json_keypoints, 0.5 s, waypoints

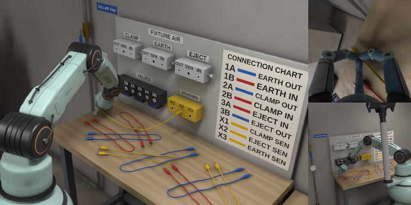R 559 431 22, 8 63 -77, -10 -77 -64, 6, tips 0 -13 131, 9 4 132, -9 4 132. Base. Camera -397 -860 880, 64 61 -46, 69 -72 0
{"arm": {"points": [549.0, 354.9, 115.0, 560.2, 440.4, 30.6, 557.7, 420.8, 14.3], "thumb": [0.0, -12.7, 130.9], "index": [9.1, 3.6, 132.2], "middle": [-9.2, 3.6, 132.2]}, "base": [0.0, 0.0, 0.000]}

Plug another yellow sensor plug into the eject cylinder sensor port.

{"arm": {"points": [548.8, 354.7, 131.6, 559.6, 438.1, 45.4, 557.6, 422.8, 32.6], "thumb": [0.0, -7.9, 128.7], "index": [-0.7, -0.8, 126.1], "middle": [0.3, 0.3, 126.1]}}
